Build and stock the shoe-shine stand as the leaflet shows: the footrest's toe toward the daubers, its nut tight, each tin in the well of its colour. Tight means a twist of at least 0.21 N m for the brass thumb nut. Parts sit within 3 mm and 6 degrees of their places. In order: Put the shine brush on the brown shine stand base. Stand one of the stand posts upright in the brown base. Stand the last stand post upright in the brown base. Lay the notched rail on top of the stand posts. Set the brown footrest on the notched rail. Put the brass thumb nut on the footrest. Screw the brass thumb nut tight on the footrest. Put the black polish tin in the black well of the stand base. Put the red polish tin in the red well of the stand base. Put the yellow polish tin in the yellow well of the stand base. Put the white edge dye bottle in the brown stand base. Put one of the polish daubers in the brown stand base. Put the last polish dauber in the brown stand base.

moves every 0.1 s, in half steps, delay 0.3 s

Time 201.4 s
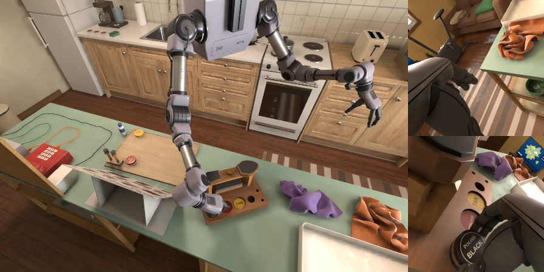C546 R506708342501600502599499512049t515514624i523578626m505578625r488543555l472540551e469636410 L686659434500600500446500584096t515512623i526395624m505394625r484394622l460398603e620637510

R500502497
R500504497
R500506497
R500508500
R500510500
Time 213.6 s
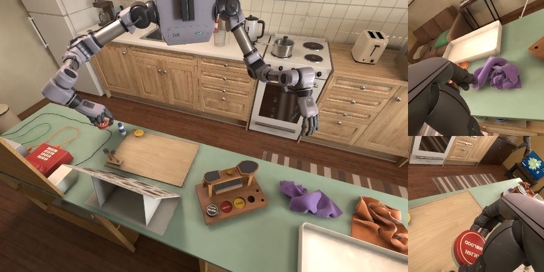C546 R376650422500600499598500520049t515514624i523577626m505577626r488542556l472540551e343598494 L608659421500600500478500598096t515512623i526395624m505394625r484394622l460398603e572637515

hold
hold
R500498500 B501500501
B503500506
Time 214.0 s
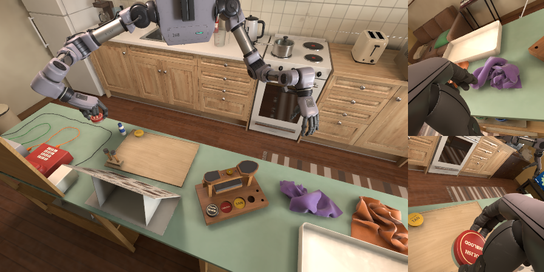C546 R373646423500600500596500529049t515514624i523577626m505577626r488542556l472540551e343596493 L608659421500600500478500598096t515512623i526395624m505394625r484394622l460398603e572637515

B508499515
B513498526
B519496537
B525496547
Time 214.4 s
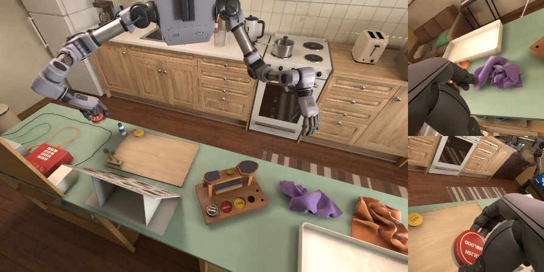C546 R375645420500600500595500531049t515514624i523577626m505577626r488542556l472540551e344596489 L610659422500600500476500597096t515512623i526395624m505394625r484394622l460398603e573637515

B530495556
B533495564
B536495570
B539495577
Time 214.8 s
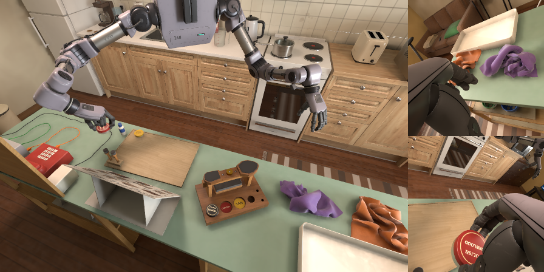C546 R393645399500600500590500543049t515514624i523577626m505577626r488542556l472540551e353596463 L626659431500600500464500593096t515512623i526395624m505394625r484394622l460398603e576637519

B541495579
B542495583
B544494585
B543494583
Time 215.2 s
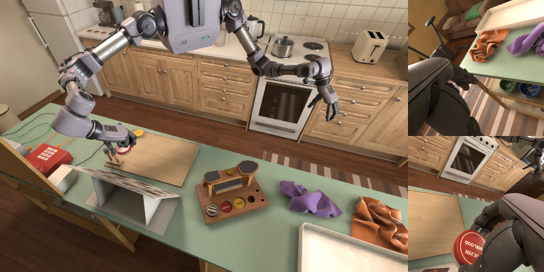C546 R422645373500600500581500559049t515514624i523577626m505577626r488542556l472540551e368596434 L645659447500600500448500585096t515512623i526395624m505394625r484394622l460398603e580637524

B541494580
B539495577
B537495572
B533496564
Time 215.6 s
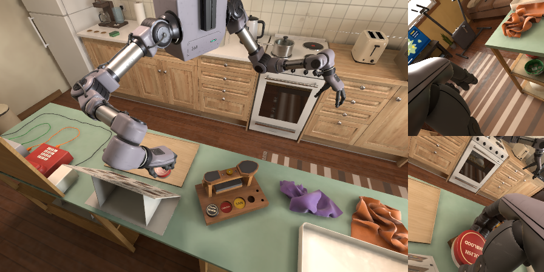C546 R466645348500600500565500576049t515514624i523577626m505577626r488542556l472540551e399596394 L665659473500600500429500570096t515512623i526395624m505394625r484394622l460398603e584637532

B529496556
B525496548
B519496536
B513497526
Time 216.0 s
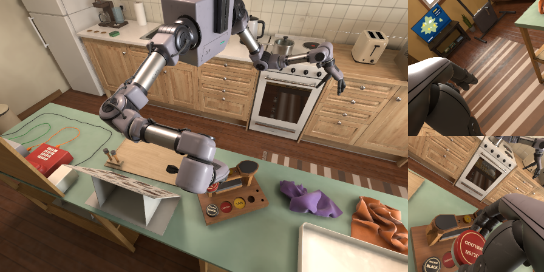C546 R511645335500600500546500589049t515514624i523577626m505577626r488542556l472540551e441596363 L677659501500600500415500553096t515512623i526395624m505394625r484394622l460398603e585637542

B507499516
hold
hold
hold
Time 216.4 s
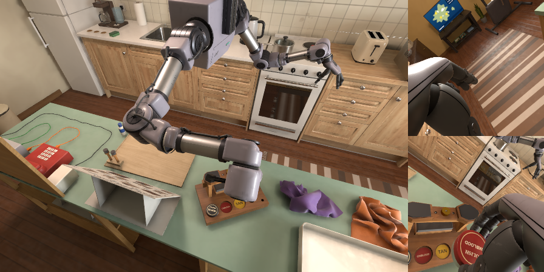C546 R528645333500600500539500592049t515514624i523577626m505577626r488542556l472540551e454596355 L680659511500600500411500546096t515512623i526395624m505394625r484394622l460398603e585637544

hold
hold
R498520504
R494542509
R492566516
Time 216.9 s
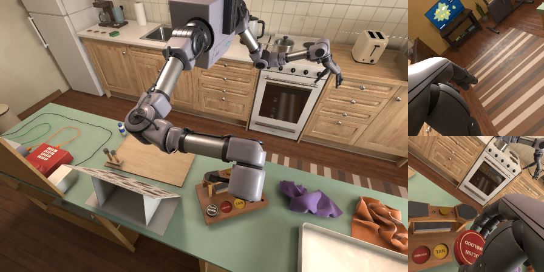C546 R528645333500600500539500592049t515514624i523577626m505577626r488542556l472540551e456596354 L680659512500600500411500546096t515512623i526395624m505394625r484394622l460398603e585637545

R491578519
R489594523
R486604525
R487612527
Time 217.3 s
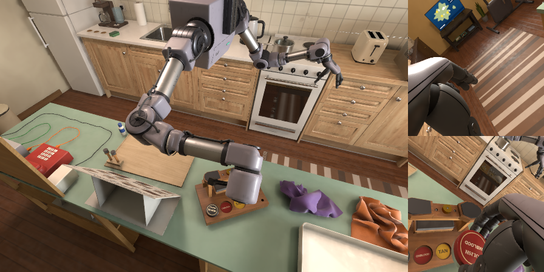C546 R527653335500600500539500592049t515514624i523577626m505577626r488542556l472540551e455599356 L680659512500600500411500546096t515512623i526395624m505394625r484394622l460398603e585637545

R489610525
R488604524
R488592521
R490584520
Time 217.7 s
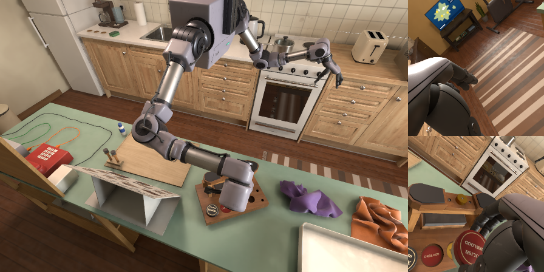C546 R525674340500600500539499592049t515514624i523577626m505577626r488542556l472540551e455612363 L680659512500600500411500546096t515512623i526395624m505394625r484394622l460398603e585637545

R493574517
R493562515
R494552512
R496542508
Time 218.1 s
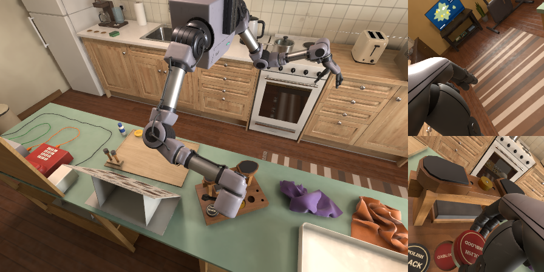C546 R522694344501600501539499592049t515514624i523577626m505577626r488542556l472540551e458626371 L680659512500600500411500546096t515512623i526395624m505394625r484394622l460398603e585637545

R498532504
R500518500
hold
R500500500
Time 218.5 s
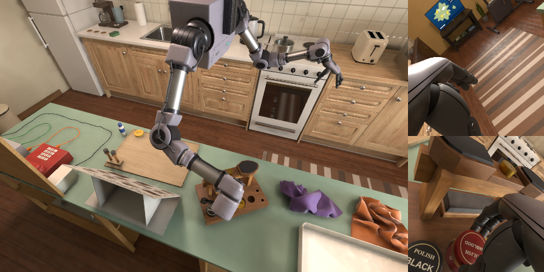C546 R521707347501600500539499592049t515514624i523577626m505577626r488542556l472540551e463633377 L680659512500600500411500546096t515512623i526395624m505394625r484394622l460398603e585637545

R500500500
hold
R500500500
R500502500
R500506500
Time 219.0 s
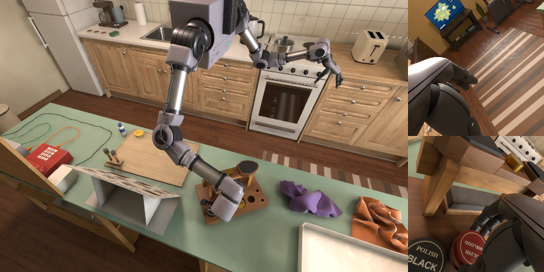C546 R521708347500600500539500592049t515514624i523577626m505577626r488542556l472540551e463633378 L680659512500600500411500546096t515512623i526395624m505394625r484394622l460398603e585637545

R500510500
R500510500
R500510500
R500508500
R500508500
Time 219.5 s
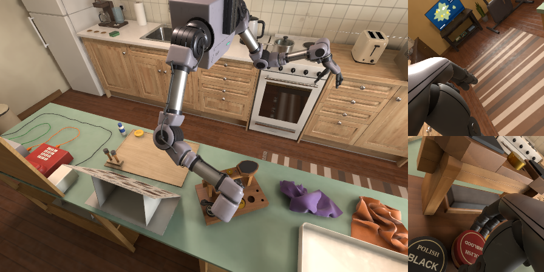C546 R521710347500600500539500592049t515514624i523577626m505577626r488542556l472540551e464634378 L680659512500600500411500546096t515512623i526395624m505394625r484394622l460398603e585637545

R500506500
R500500500
hold
hold
